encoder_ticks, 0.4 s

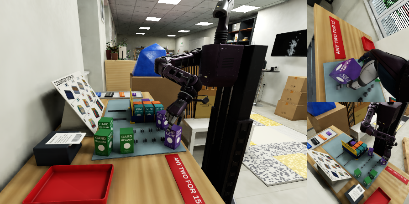R joints 81 -16 -104 95 41 -81 77, 370 238 100, 12 -16 -98, 77 64 0, 43, tips 13 1 105, 13 77 105, 5 37 62, -8 34 55, -18 33 50. Torso joints 754. Base. Camera 583 772 386, -21 -93 -30, -98 21 4
2970,1867,860,3131,2516,1131,2924,43,13,1,105,13,77,105,5,37,62,-8,34,55,-18,33,50,754,0,0,2048

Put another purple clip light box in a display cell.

2963,1869,858,3131,2510,1131,2924,37,13,5,105,13,72,105,5,37,62,-8,34,55,-18,33,50,753,0,0,2048
